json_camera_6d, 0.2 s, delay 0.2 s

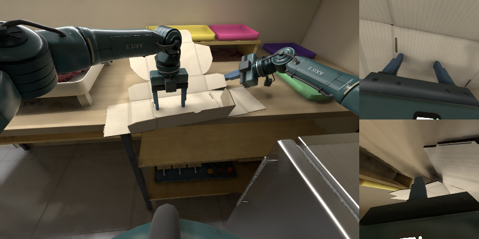R 192 -173 653, -68 6 73, -15 96 -22, 0. L -33 -52 552, 0 74 67, 98 -12 14, 80. Base. Head -4 42. Camera 344, 0 -75 -67
{"right": {"position": [0.192, -0.173, 0.653], "rotation": [0.720, 0.261, 0.643, -0.152, 0.963, -0.220], "gripper": 0.000}, "left": {"position": [-0.033, -0.052, 0.552], "rotation": [-0.184, -0.660, 0.728, 0.983, -0.124, 0.136], "gripper": 0.080}, "base": [0.000, 0.000, 0.000], "head": [-0.071, 0.732]}

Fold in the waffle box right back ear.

{"right": {"position": [0.175, -0.171, 0.626], "rotation": [0.723, 0.246, 0.646, -0.121, 0.965, -0.232], "gripper": 0.000}, "left": {"position": [-0.033, -0.042, 0.559], "rotation": [-0.178, -0.654, 0.735, 0.984, -0.118, 0.133], "gripper": 0.090}, "base": [0.000, 0.000, 0.000], "head": [-0.071, 0.732]}
